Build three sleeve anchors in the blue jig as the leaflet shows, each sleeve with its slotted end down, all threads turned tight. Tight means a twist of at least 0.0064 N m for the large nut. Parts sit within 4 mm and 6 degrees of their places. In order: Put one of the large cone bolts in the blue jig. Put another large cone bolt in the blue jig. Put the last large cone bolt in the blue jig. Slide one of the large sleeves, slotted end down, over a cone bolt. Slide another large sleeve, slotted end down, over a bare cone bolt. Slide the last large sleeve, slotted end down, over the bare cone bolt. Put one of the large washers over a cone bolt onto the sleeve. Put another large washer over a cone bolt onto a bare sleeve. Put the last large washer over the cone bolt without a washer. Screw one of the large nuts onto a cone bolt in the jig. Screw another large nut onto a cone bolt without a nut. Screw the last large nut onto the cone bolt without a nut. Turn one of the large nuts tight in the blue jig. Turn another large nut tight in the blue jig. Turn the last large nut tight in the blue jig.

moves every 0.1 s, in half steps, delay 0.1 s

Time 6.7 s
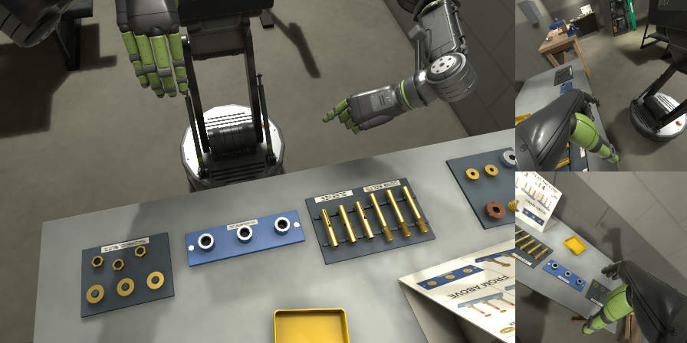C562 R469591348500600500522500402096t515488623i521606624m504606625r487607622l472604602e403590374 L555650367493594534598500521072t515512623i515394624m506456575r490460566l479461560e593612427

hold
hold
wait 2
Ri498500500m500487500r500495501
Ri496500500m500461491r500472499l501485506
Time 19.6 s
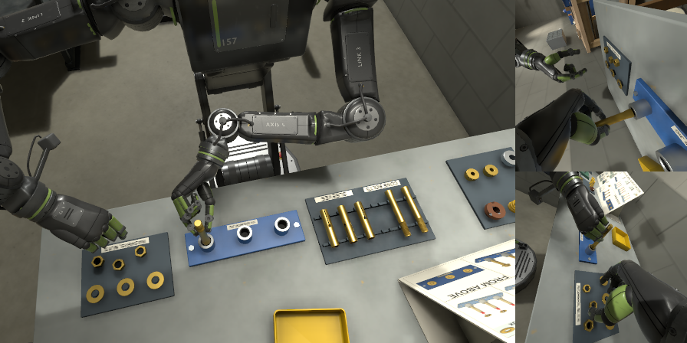C562 R424665303500600500596500471034t515513624i515580626m506543574r490540566l479539560e368613374 L472667305528540413595501531003t516466624i517441625m507455563r490458556l478458551e557645360

hold
hold
L502496501
hold
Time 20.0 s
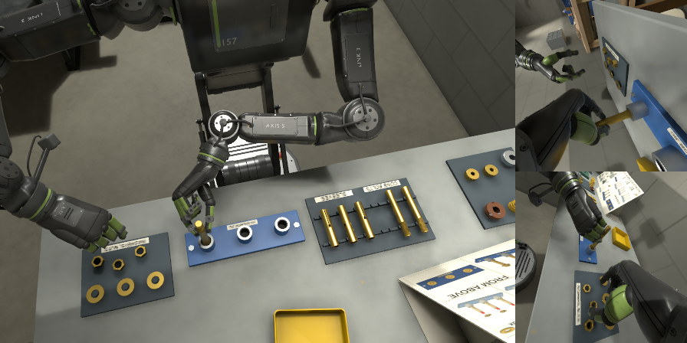C562 R424665303500600500596500471034t515513624i515580626m506543574r490540566l479539560e368613374 L472668306528540413595501531003t516466624i516441625m507455563r490458556l478458551e557646360

hold
hold
L501512503t502489497r500499499
L501528503
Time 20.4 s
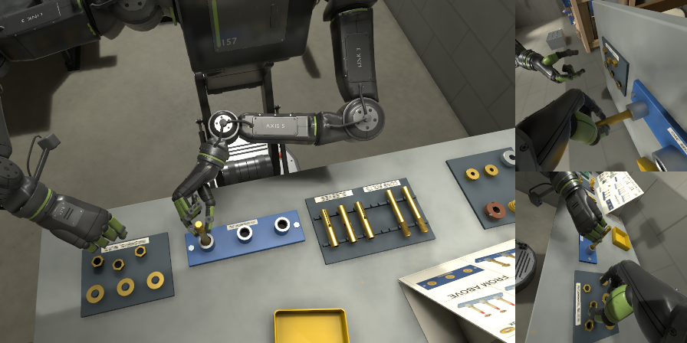C562 R424665303500600500596500471034t515513624i515580626m506543574r490540566l479539560e368613374 L472669305528540413595501531003t516466624i517441625m507455563r490458556l478458551e557646360

L502528504
L502518504
L501508503
hold
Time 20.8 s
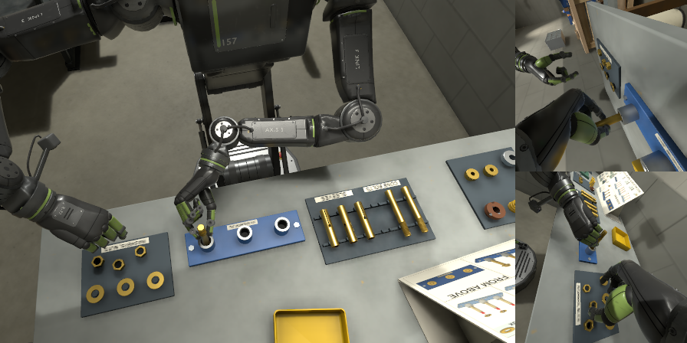C562 R424665303500600500596500471034t515513624i515580626m506543574r490540566l479539560e368613374 L472674305528540413595501531003t517466624i517442625m507455563r490457556l478458551e557648362

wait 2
Lt500494498i500505498
Lt501500500i500501500
Lt500502500i500498500
Lt500504500i500496500
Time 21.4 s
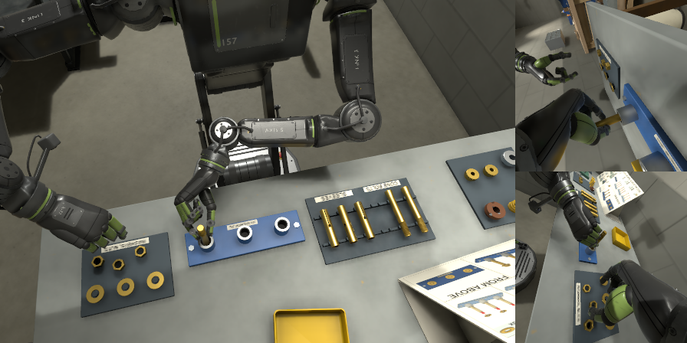C562 R424665303500600500596500471034t515513624i515580626m506543574r490540566l479539560e368613374 L472674305528540413595501531004t516467624i516441625m507455563r490457556l478458551e557649362

Lt500506500i500493500m500500502r500501502l500501501
Lt499505500i499494500m500502506r501503503l501503503
Lm500501504r500502506l500501504
Lt499501500m500500506r500501504l500501503
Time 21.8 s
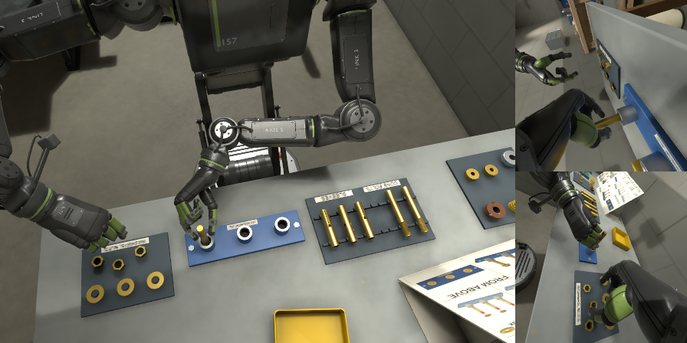C562 R424665303500600500596500471034t515513624i515580626m506543574r490540566l479539560e368613374 L472674305528540413595501531013t516473624i516434625m507456565r490459558l478460552e557649362

L500498507m500500502l501500506
L498492518m500500502r500500502
L500484529502500501500m499500502r500500502
L507478541506500502500r500500502l500500501
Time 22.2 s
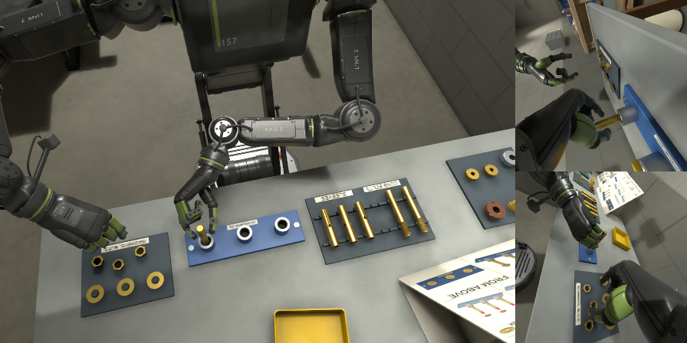C562 R424665303500600500596500471034t515513624i515580626m506543574r490540566l479539560e368613374 L472674307528540413595501531014t516474624i515433625m507456570r490460562l479461558e557649362

L532478538516500506500m500500502r500500502e533488498
L569484522526502508500m500500502r500500502
L595488506533502508500m500500502r500500502
L602494503535502509500m500500502
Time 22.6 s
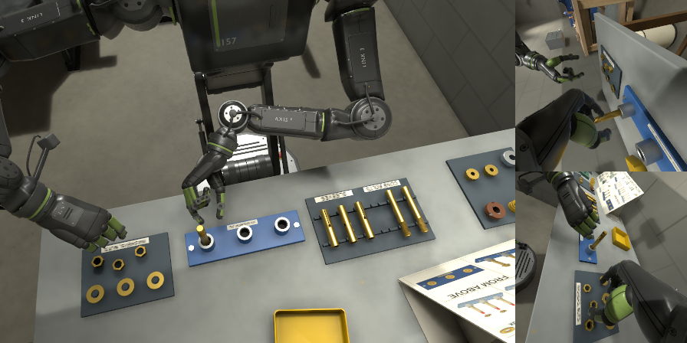C562 R424665303500600500596500471034t515513624i515580626m506543574r490540566l479539560e368613374 L478671314526551418595501531014t515474624i515433625m506456572r490460565l479461559e565647363

L602496506535502509500
L604496507535502509500e601452529
L601494507537502510500e596444533
L597492507535500509500e585444538
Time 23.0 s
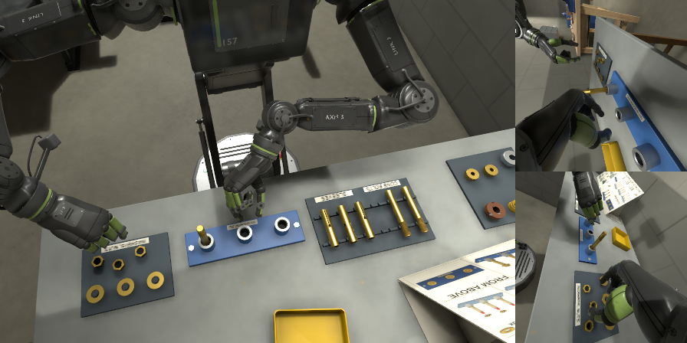C562 R424665303500600500596500471034t515513624i515580626m506543574r490540566l479539560e368613374 L500671315520572434596499529014t515474624i515433625m506457574r490460566l479461559e588639368

L598492508535500509500
L599494506537502510500
L602496503537502510500
L604494502535502509500
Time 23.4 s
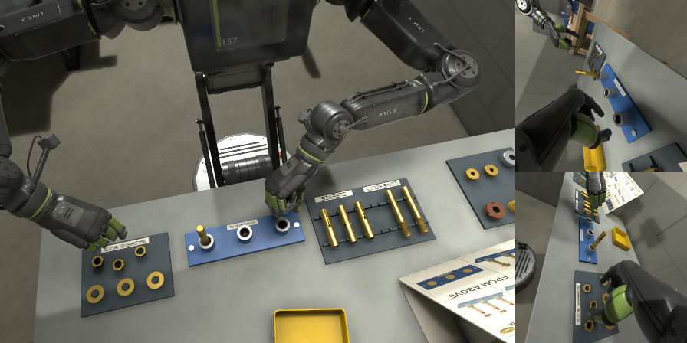C562 R424665303500600500596500471034t515513624i515580626m506543574r490540566l479539560e368613374 L521671317514588454596499528014t515474624i515433625m506457574r490460566l479461559e605627378

L606496504535502509500
L605496505537502510500
L601496507537502510500
L599498506537502510500
